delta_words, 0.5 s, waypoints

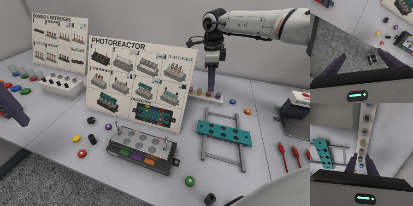R 249 372 517, 20 98 -7, 35 0 94, 33. L -383 265 208, 0 100 0, 96 0 28, 128. Base. Head -25 43. Camera 450, 0 68 74, 100 0 0

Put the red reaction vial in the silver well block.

R down 32 L left 1 tipright 1 B500500500
